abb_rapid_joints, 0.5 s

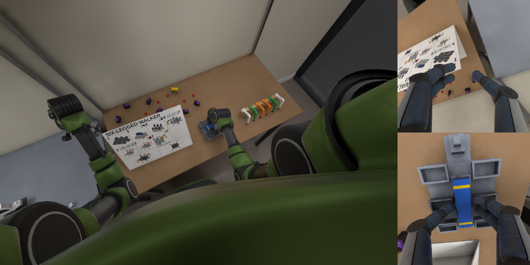R joints 5 -5 84 10 -43 162, 476 -248 62, -5 -3 -100, -99 -13 5, 38, tips 0 -28 145, 12 27 147, -12 27 147. L joints 12 10 112 -30 -97 -135, 511 360 325, -2 -4 -100, 40 92 -5, 31, tips 0 25 146, 12 -24 147, -12 -24 147. Torso joints 845. Base. Camera 88 -18 1006, 36 -12 -93, -32 -95 0
T_ROB_R: MoveAbsJ [5.1,-4.7,83.9,9.7,-42.9,161.7], vmax, fine, tool0;
T_ROB_R: g_MoveTo 37.7;
T_ROB_R: Set_thumb [0.0,-28.1,145.5];
T_ROB_R: Set_index [11.5,26.7,146.8];
T_ROB_R: Set_middle [-11.5,26.8,146.7];
T_ROB_L: MoveAbsJ [11.8,9.9,111.9,-29.9,-96.9,-135.4], vmax, fine, tool0;
T_ROB_L: g_MoveTo 31.1;
T_ROB_L: Set_thumb [0.0,24.6,145.7];
T_ROB_L: Set_index [11.5,-23.6,146.6];
T_ROB_L: Set_middle [-11.5,-23.6,146.6];
Set_torso [845.0];
Set_base [0.0,0.0,0.0];

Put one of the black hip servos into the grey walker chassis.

T_ROB_R: MoveAbsJ [5.7,-5.6,91.5,15.5,-52.8,150.6], vmax, fine, tool0;
T_ROB_R: g_MoveTo 28.9;
T_ROB_R: Set_thumb [0.0,-25.0,146.0];
T_ROB_R: Set_index [11.5,23.2,146.3];
T_ROB_R: Set_middle [-11.5,23.4,146.2];
T_ROB_L: g_MoveTo 31.3;
T_ROB_L: Set_thumb [0.0,24.5,145.8];
T_ROB_L: Set_index [11.5,-23.0,147.0];
T_ROB_L: Set_middle [-11.5,-23.0,147.0];
